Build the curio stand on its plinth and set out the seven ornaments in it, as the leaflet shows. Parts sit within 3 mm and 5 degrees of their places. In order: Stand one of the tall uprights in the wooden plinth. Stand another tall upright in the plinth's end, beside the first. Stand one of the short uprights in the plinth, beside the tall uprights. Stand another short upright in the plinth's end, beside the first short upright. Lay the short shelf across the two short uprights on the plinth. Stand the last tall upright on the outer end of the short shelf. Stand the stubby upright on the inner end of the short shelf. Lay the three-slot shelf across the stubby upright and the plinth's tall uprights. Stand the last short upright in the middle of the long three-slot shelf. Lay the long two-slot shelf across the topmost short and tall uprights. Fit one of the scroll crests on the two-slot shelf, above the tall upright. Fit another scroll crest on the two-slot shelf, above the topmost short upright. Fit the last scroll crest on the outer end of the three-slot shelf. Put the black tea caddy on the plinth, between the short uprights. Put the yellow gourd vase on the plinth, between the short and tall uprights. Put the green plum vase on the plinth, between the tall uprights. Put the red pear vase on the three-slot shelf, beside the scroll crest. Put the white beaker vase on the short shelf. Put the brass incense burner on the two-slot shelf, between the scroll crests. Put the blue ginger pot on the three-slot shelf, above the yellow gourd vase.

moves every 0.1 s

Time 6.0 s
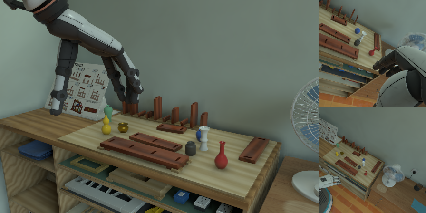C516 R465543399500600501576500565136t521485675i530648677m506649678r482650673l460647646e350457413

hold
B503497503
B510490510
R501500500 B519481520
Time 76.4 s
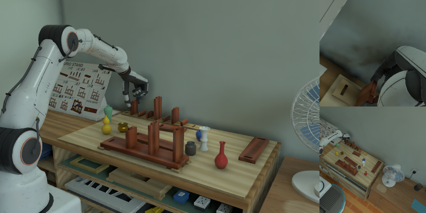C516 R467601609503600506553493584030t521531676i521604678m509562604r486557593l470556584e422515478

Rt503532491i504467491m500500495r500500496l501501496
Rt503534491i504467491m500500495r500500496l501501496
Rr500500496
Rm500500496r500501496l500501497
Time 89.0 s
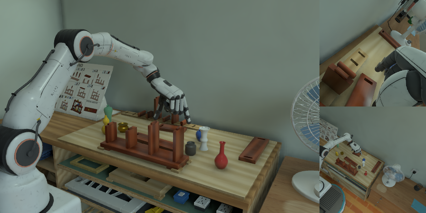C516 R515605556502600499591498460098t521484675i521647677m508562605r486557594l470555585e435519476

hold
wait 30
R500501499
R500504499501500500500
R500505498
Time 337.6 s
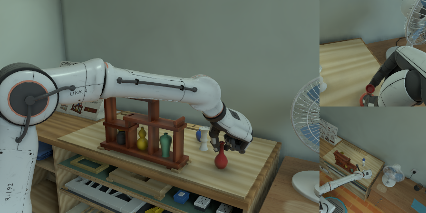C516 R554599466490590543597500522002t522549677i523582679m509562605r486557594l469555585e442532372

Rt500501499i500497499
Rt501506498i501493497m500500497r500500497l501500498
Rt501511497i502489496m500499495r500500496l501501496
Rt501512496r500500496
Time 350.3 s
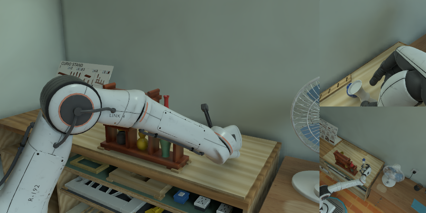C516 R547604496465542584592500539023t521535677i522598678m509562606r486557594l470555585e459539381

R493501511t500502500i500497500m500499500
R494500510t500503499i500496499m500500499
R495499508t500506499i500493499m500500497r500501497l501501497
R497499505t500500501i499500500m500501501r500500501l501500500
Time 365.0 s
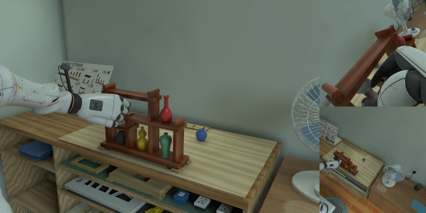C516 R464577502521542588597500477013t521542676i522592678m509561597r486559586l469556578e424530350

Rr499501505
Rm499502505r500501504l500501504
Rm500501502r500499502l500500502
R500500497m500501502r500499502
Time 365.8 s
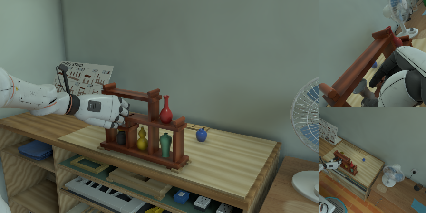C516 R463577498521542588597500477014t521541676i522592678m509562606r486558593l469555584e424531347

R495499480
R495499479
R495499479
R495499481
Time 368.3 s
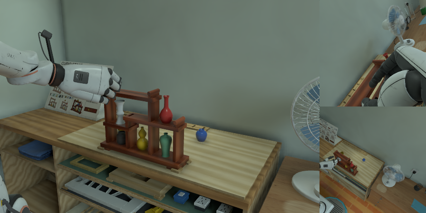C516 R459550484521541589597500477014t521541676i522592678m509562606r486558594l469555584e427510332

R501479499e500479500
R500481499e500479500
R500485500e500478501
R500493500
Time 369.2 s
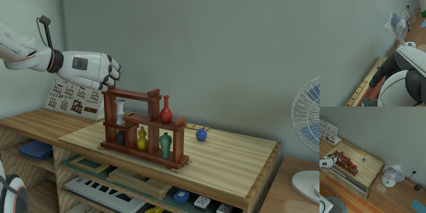C516 R458542484521541589597500477014t521541676i522592678m509562606r486558594l469555584e427500332

R500498502498500501500t500495500i500505500
R499496506496499501500t500497500i500503500
R497494511493498501500t500492500i499507500
R495492516489497502500t500497500i499502500
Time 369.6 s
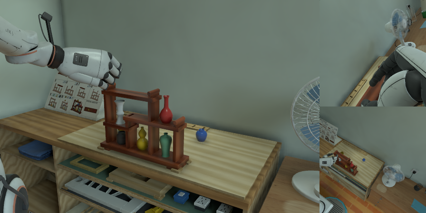C516 R458541486519547586598500479021t521537676i522596678m509562606r486558594l469555584e427499335

R494489520486497502500t500493500i499507500
R493488522485497503500t500498500i500502500
R492487525484496503500t500493500i500507500
R493488526485496503500t500491500i500509500
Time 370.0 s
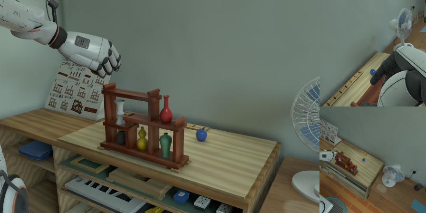C516 R454537495513566574599500483029t521531676i521602678m509562606r486558594l469555584e425496347

R494489527485496503500
R495493527485495502500
R499499531486494501500
R504504537487494501500
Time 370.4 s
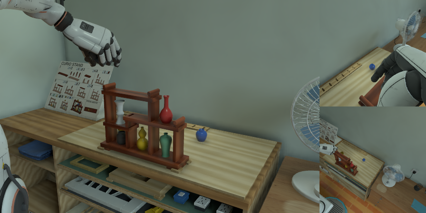C516 R451535507506581558599500490041t521523676i521610678m509562606r486558594l469555584e423495367

R509510541489494501500
R511513540491494500500
R513514539492494500500
R514515539492494500500
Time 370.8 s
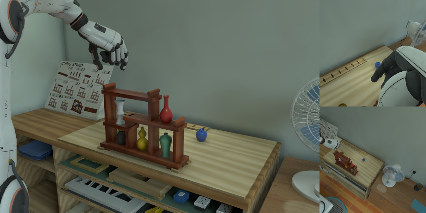C516 R455541524501590543600500498041t521523676i521610678m509562606r486558594l469555584e423500391

R514515540491494499500
R513514540492494499500
R511515536493494500500
R510517531493495500500
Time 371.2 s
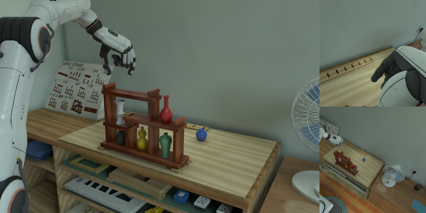C516 R460549541498596528600500507041t521523676i521610678m509562606r486558594l469555584e426513415

R507524524495497499500
R502533517497499499500
R500538511498500499500
R499540508499501500500
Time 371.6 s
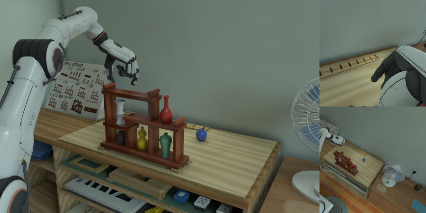C516 R462563549498598521600500510041t521523676i521610678m509562606r486558594l469555584e426524427

R499541505499501500500
R498542503498501500500
R497543501499502499500
R497543499500502499500
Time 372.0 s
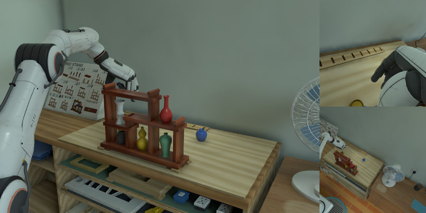C516 R461582551498598518600500508041t521523676i521610678m509562606r486558594l469555584e426527429

R497538496500502500500
R498532495
R498524496501501500500
R499515497501501500500
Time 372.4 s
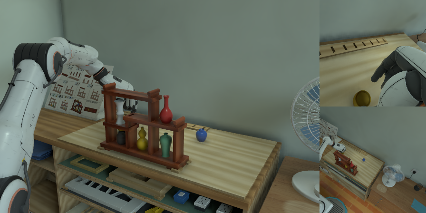C516 R460597550499598518600500506041t521523676i521610678m509562606r486558594l469555584e425526429

R499507497
hold
R500499499
hold
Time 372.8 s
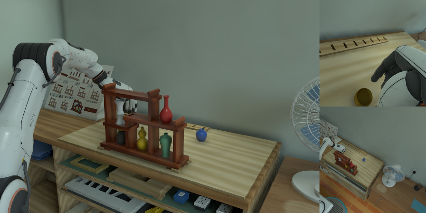C516 R459599550499598518600500505041t521523676i521610678m509562606r486558594l469555584e425526429

hold
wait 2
R500498497
hold
hold
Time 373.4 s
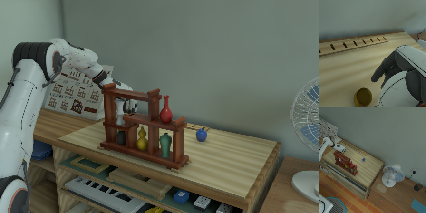C516 R459599549499598518600500505041t521523676i521610678m509562606r486558594l469555584e425526428

hold
R501500499t500502500i500499500
R501503499i500498500
R501507500
R501510500499500500500
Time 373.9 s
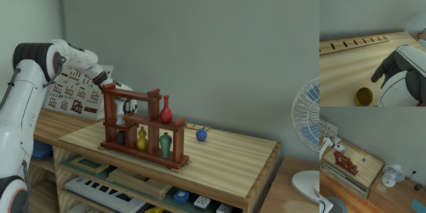C516 R460601550499598518600500505039t521525676i521608678m509562606r486558594l469555584e425526429

R502512501
R502514501
R501513499
R500510498
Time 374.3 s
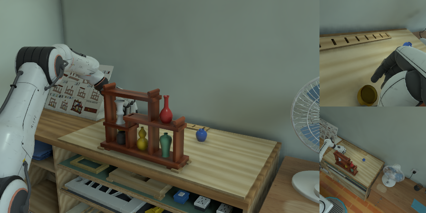C516 R460607550499599517600500505039t521525676i521608678m509562606r486558594l469555584e425529431

R500506498
R500504498
hold
hold
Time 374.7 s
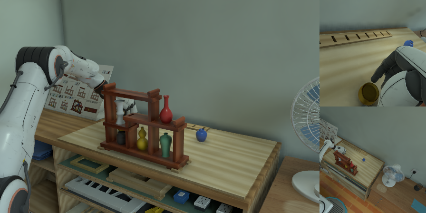C516 R460610550499598517600500505039t521525676i521608678m509562606r486558594l469555584e425529431

hold
Rt500501500i500499500
R500498500t500505500i500495500m500500498r500500499l501500499
Rt500502500i500497500m500499500r500499500l501500500
Rt500505500i500494500
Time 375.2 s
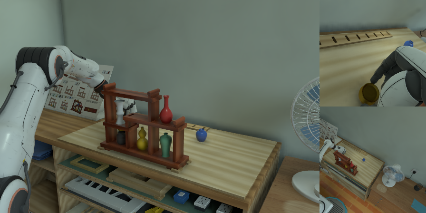C516 R460610550499598517600500505034t521528676i521605678m509562605r486557593l470555584e425529431

Rt500504500i500494500m500500501r500500501l500500501
Rt500504500
Rt500504500i500494500
Rt500504500i500494500
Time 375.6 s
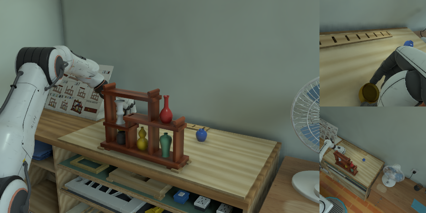C516 R460610550499598517600500505025t521533676i522598678m509562605r486557594l470555585e425529431

Ri500494500
Rt500504500i500499499
Rt500503500i500495499r500500499
Rt501508498i501490497m500500496r500500496l500501497
Rt501513497i502484496l501501496
Rt501514497m500500495r500500496
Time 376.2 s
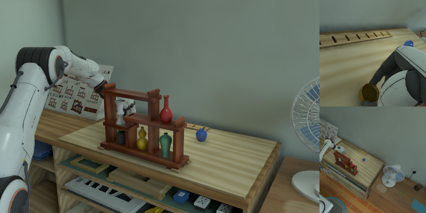C516 R460610550499598517600500505021t521535676i522594678m509562602r486557591l470556582e425529431

Rt501514497m500500495r500500496l501501496
Rr500500496
Rm500500496r500501496l501501497
Rm500500496r500501496l500501497
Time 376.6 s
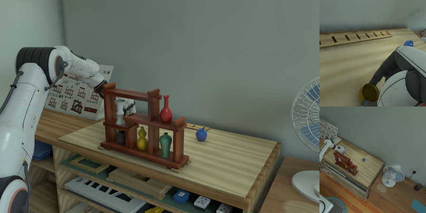C516 R460610550499598517600500505021t521536676i522594678m509562597r486557586l470557578e425529431

hold
R500493499m500500496r500501496l500501497
R501487499m500500496r500501496l500501497
R501479499501499499500
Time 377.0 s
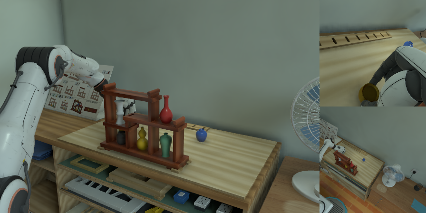C516 R460607550499598517600500505021t521536676i522594678m510562592r486559582l470559574e425529431

R501472499m500501497r499502498l500501498
R500464500500498500500
R501459501500497500500
R502458499
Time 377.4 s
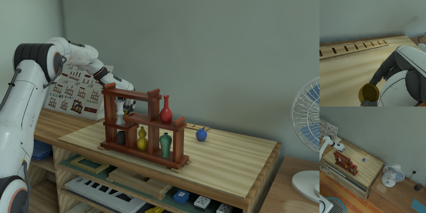C516 R460594551499598518600499508021t521536676i522594678m510563589r485560580l469560572e425526429

R503457496500498500500
R504459493500497500500
R505460490500496500500
R506462488500496500500
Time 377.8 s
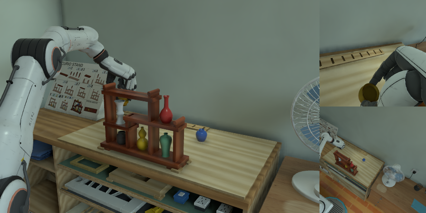C516 R462576549499598518599499513021t521536676i522594678m510563589r485560580l469560572e426523425

R507462488500497500500
R506461487500497501500
R505462487500497501500
R506460485500496500500
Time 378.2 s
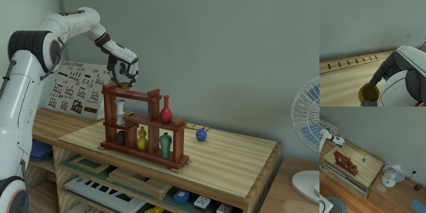C516 R464560544497598518598500517021t521536676i522594678m510563589r485560580l469560572e428518421

R508462483500496500500
R509467476
R509473470500499500500
R508481464
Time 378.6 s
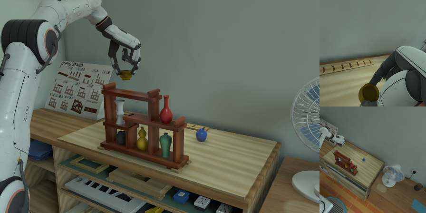C516 R467546534497598518598500521021t521536676i522594678m510563589r485560580l469560572e429511412

R508487462
R509491461
R510491460
R510491460
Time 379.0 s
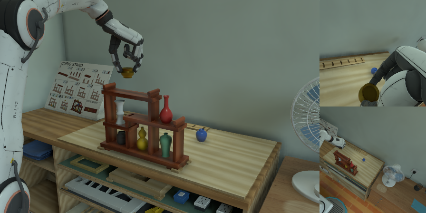C516 R471542518496598518598499522021t521536676i522594678m510563589r485560580l469560572e428502395

R509491460
R507497461
R506505463499500500500
R504513471
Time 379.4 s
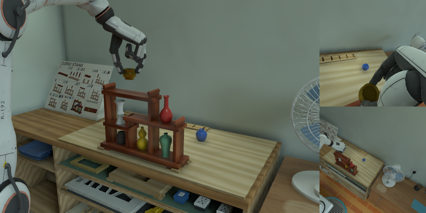C516 R475541502496598518598499522021t521536676i522594678m510563589r485560580l469560572e427497378

R501517481
R499515490
R499510493
hold
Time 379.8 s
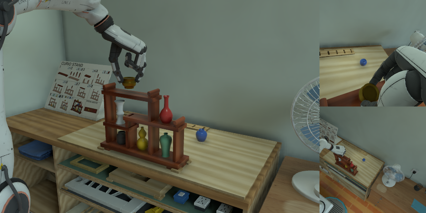C516 R475548497496598518598500522021t521536676i522594678m510563589r485560580l469560572e426496372

R500500498
hold
hold
hold
hold
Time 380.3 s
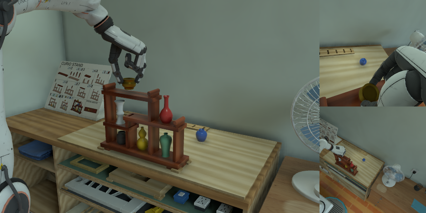C516 R474548496497598517598500522021t521536676i522594678m510563589r485560580l469560572e426496373

R501500499
hold
R501502499
R501503499
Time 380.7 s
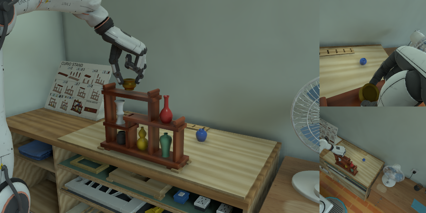C516 R475549497496598517598500522021t521536676i522594678m510563589r485560580l469560572e426496373

R502503499
R502502500
R501502500
R500501499
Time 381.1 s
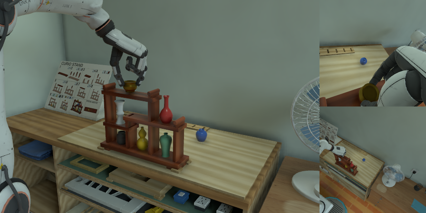C516 R475551497496598517598500522021t521536676i522594678m510563589r485560580l469560572e426496373

R500500498
R500500498
R500501499
R500502499
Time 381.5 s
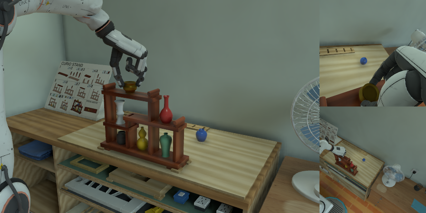C516 R475552497497598518598500522021t521536676i522594678m510563589r485560580l469560572e426496373

hold
R501500499
R500499499
hold
hold
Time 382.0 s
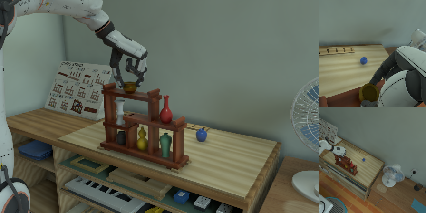C516 R475552497497598517598500522021t521536676i522594678m510563589r485560580l469560572e426496373

hold
hold
hold
R501499499
R502499500
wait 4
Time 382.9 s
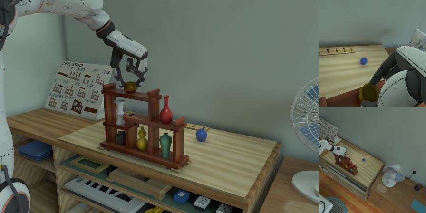C516 R476552497497598518598500522021t521536676i522594678m510563589r485560580l469560572e426496373

hold
hold
R500500499
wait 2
Rt501508499i501493499
Rt500501500i500499500
Rt500499500i500501500
Rt500498500i500501500
Rt500498500i500502500
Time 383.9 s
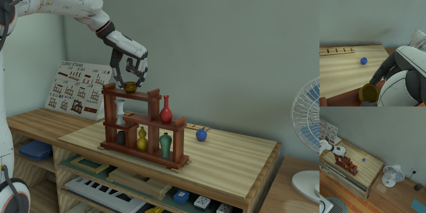C516 R476552497497598517598499522025t521533676i522596678m510563589r485560580l469560572e426496373

Rt500498500i500503500
Rt500493500i500510500m500499505r500498503l500499502
Ri500510500m500499508r500498509l501497507
Rm499499508r500500507l500498505
Rm499500509r500499504l501498507
